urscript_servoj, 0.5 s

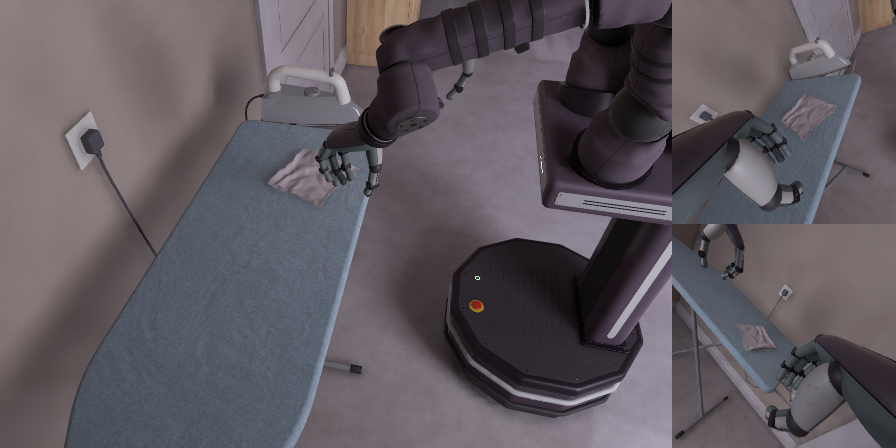R joints -84 20 -43 128 90 -18 -78, 439 71 1022, 24 9 -97, 91 33 26, 36, tips 15 16 139, 21 67 140, 4 67 141, -12 69 136, -28 71 121. L joints 44 16 27 92 7 46 -64, 559 431 1033, 0 0 -100, -82 57 0, 36, tips 15 -16 140, 21 -67 141, 4 -68 141, -13 -68 136, -27 -71 120. Torso joints 530. Camera 437 1115 1622, 16 -69 -71, -97 -22 -1
servoj([-1.4653, 0.3422, -0.7587, 2.2376, 1.5711, -0.3059, -1.3609]) # right
rq_move(175) # right
set_thumb([0.015, 0.016, 0.139]) # right
set_index([0.021, 0.067, 0.140]) # right
set_middle([0.004, 0.067, 0.141]) # right
set_ring([-0.012, 0.069, 0.136]) # right
set_little([-0.028, 0.071, 0.121]) # right
servoj([0.7707, 0.2765, 0.4718, 1.6134, 0.1199, 0.8100, -1.1106]) # left
rq_move(174) # left
set_thumb([0.015, -0.016, 0.140]) # left
set_index([0.021, -0.067, 0.141]) # left
set_middle([0.004, -0.068, 0.141]) # left
set_ring([-0.013, -0.068, 0.136]) # left
set_little([-0.027, -0.071, 0.120]) # left
set_torso([0.530])

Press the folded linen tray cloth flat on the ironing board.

halt
